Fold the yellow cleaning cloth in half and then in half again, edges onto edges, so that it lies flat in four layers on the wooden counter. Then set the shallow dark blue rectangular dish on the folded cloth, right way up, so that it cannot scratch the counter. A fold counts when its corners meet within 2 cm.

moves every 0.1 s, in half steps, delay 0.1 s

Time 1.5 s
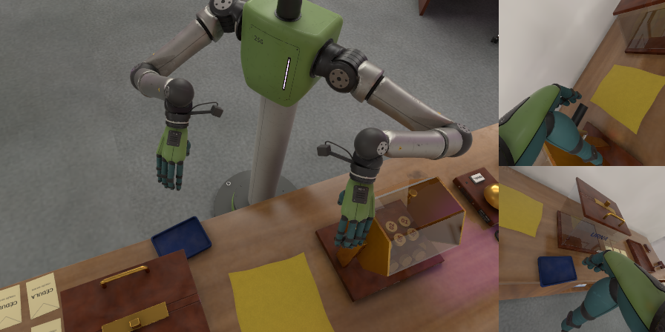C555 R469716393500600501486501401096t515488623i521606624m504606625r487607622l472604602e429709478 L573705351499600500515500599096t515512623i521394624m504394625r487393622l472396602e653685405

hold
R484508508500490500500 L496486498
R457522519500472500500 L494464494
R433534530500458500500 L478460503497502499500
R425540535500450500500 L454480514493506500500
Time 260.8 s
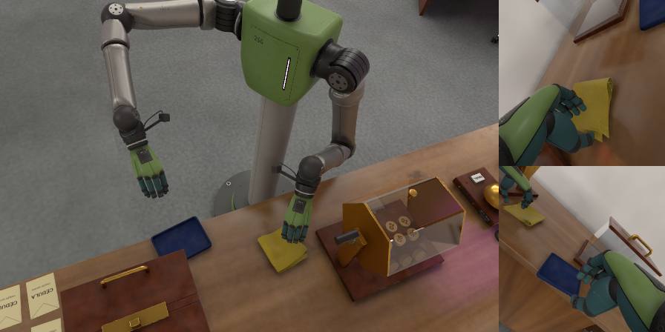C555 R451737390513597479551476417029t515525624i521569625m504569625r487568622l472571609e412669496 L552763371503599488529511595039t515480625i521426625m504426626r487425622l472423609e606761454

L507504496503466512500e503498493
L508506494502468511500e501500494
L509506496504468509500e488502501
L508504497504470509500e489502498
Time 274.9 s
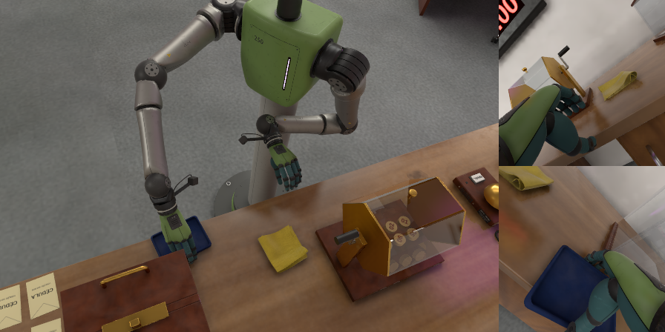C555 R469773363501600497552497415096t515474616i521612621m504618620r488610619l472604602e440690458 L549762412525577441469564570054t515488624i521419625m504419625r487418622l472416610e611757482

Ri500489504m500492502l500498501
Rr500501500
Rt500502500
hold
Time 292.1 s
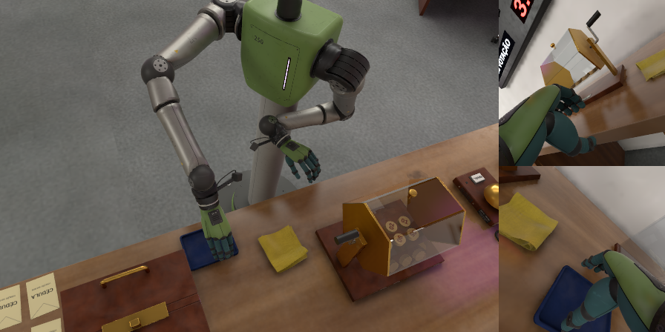C555 R497763361504600498542496409096t514484622i521606624m504610623r487610619l472607601e446683453 L567762420544577453447564556054t515488624i521419625m504419625r487418622l472416610e609753496

R463512495504504495500t501492494r500508495
R471516495503504498500t500496497i500506495
R483520497t498498498i500502497
R494522499t500500499i500501499
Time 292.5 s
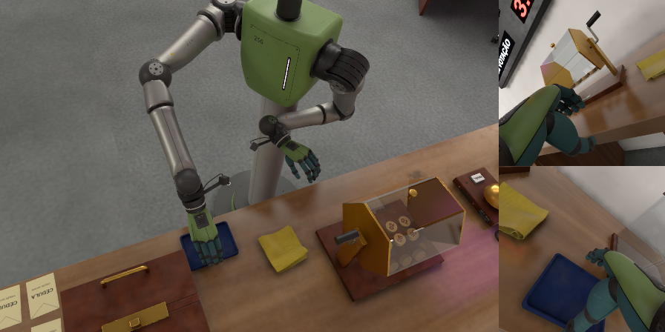C555 R490766360507600500539498408096t515473615i521620616m504620617r487621613l472616594e444688454 L567762420544577453447564556054t515488624i521419625m504419625r487418622l472416610e609753496

R497516499
R500506500
hold
hold
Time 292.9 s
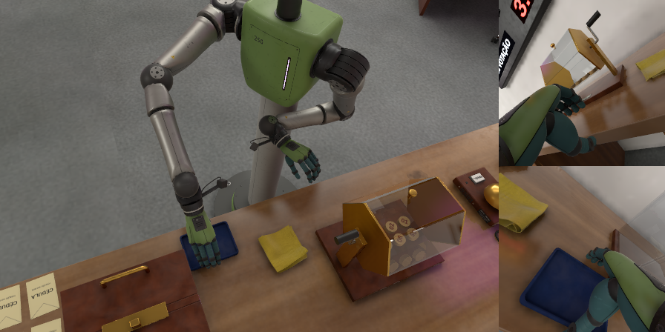C555 R489768360507600500539498408096t515474615i521620615m504621617r487621613l472616593e445690454 L567762420544577453447564556054t515488624i521419625m504419625r487418622l472416610e609753496

R500508500
R500516500501502497500
R500516500
R500512500500500500500
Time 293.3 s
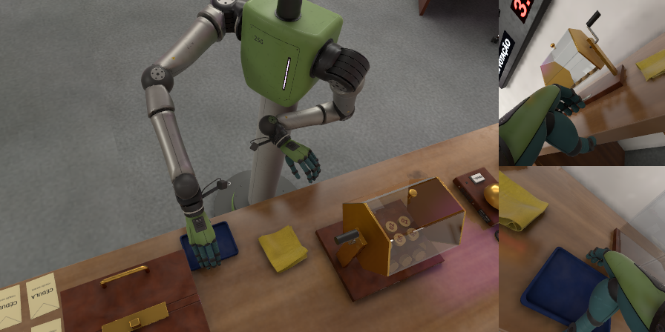C555 R489771360508600500538497407096t515474615i521620615m504621617r487621613l472616593e445692455 L567762420544577453447564556054t515488624i521419625m504419625r487418622l472416610e609753496

R502510499
R500506500
R500502500
hold
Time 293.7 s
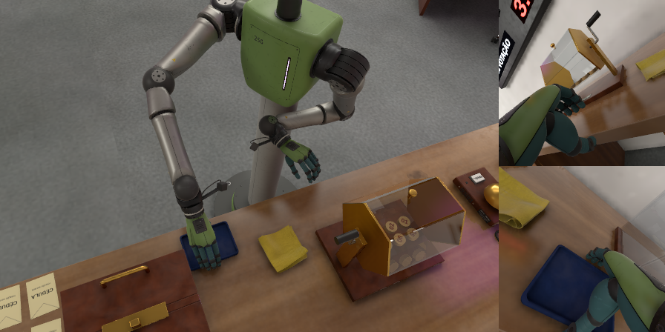C555 R489772360508600500538497408096t515474615i521620615m504621617r487621613l472616593e446693455 L567762420544577453447564556054t515488624i521419625m504419625r487418622l472416610e609753496

hold
Rt500504503i500494504m500493504r500494504l500495504
Rt500511507i500488508m500488508r500489507l500489508
Rt500511507i500487508m500487507r500488507l500489508
Rt500508504i500492504m500493503r500489505
Rt500501499i500495501m500499499r500499500l499500500
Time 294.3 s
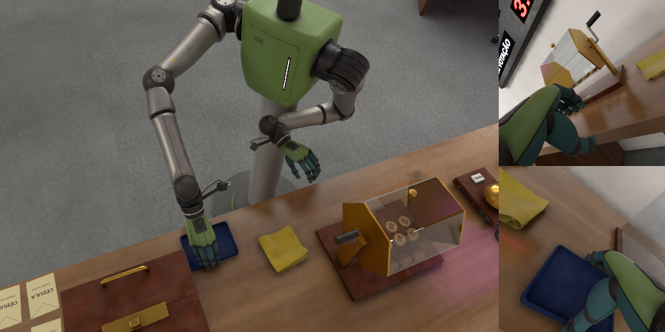C555 R489772360508600500538497408096t515478619i521613621m504612624r487612619l472603603e446692454 L567762420544577453447564556054t515488624i521419625m504419625r487418622l472416610e609753496

Rt500503499i500496501
Rr500501500
Rt499504501i500498500
Rt499502501i500498500m500499500l500502499
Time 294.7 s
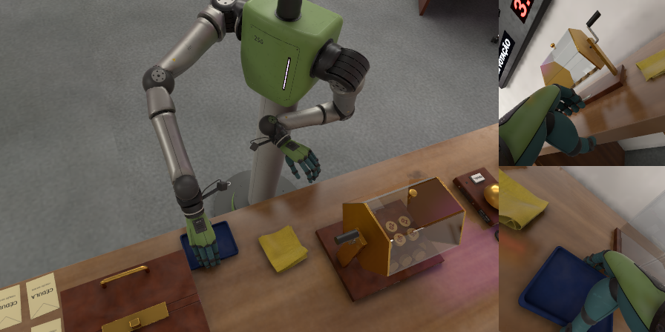C555 R489772360508600500538496408096t516479618i521611622m504612622r487612619l472602604e445692455 L567762420544577453447564556054t515488624i521419625m504419625r487418622l472416610e609753496

Rr500498501
hold
R499506503
hold
R499508503
R499510503
hold
